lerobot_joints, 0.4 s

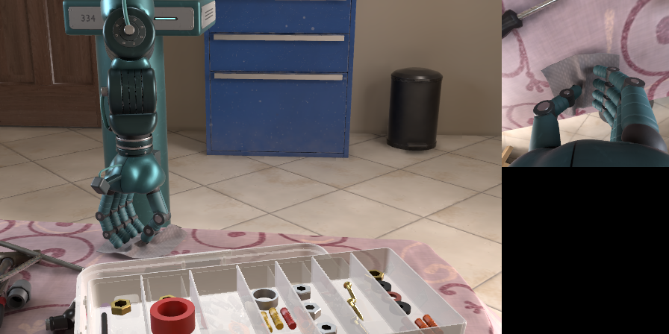R joints -15 82 78 1 21 124, 617 157 443, 0 -1 -100, -33 -94 1, 17, tips 0 -16 142, 35 20 146, 12 20 146, -12 20 146, -35 20 146. Camera 1595 414 886, -95 -6 -31, -7 100 0
{"j1.pos": -15.0, "j2.pos": 81.8, "j3.pos": 77.5, "j4.pos": 0.6, "j5.pos": 21.1, "j6.pos": 124.2, "grip.pos": 14, "thumb_x.pos": 0.0, "thumb_y.pos": -15.7, "thumb_z.pos": 142.0, "index_x.pos": 34.5, "index_y.pos": 19.9, "index_z.pos": 146.3, "middle_x.pos": 11.5, "middle_y.pos": 19.8, "middle_z.pos": 146.4, "ring_x.pos": -11.5, "ring_y.pos": 19.9, "ring_z.pos": 146.3, "little_x.pos": -34.5, "little_y.pos": 19.9, "little_z.pos": 146.4}

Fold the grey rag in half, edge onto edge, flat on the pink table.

{"j1.pos": -15.0, "j2.pos": 82.4, "j3.pos": 76.9, "j4.pos": 0.6, "j5.pos": 21.2, "j6.pos": 124.2, "grip.pos": 27, "thumb_x.pos": 0.0, "thumb_y.pos": -26.8, "thumb_z.pos": 144.5, "index_x.pos": 34.5, "index_y.pos": 25.0, "index_z.pos": 146.9, "middle_x.pos": 11.5, "middle_y.pos": 24.9, "middle_z.pos": 146.8, "ring_x.pos": -11.5, "ring_y.pos": 25.0, "ring_z.pos": 146.9, "little_x.pos": -34.5, "little_y.pos": 25.1, "little_z.pos": 146.8}
